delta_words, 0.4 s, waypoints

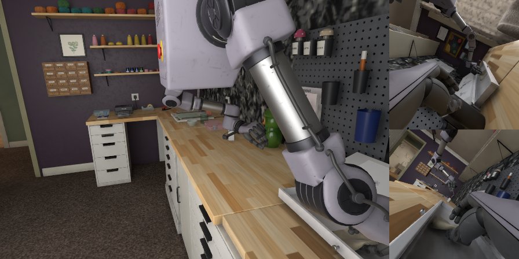R 421 457 528, -21 74 64, -16 -67 73, 22, tips 15 29 124, 22 66 125, 5 65 126, -11 40 66, -27 37 60. L 283 340 968, 58 64 -50, -10 67 74, 19, tips 15 -30 124, 22 -63 126, 5 -64 125, -11 -40 66, -27 -38 59. Base. Camera 495, -1 26 97, 100 4 0

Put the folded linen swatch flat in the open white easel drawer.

R up 4 near 4 open 4t499497501i500500500m500500500r500500500l499501499 L away 1 tipaway 0 open 1t500499500i500499500m500500500r500500500l500500500 B500500500
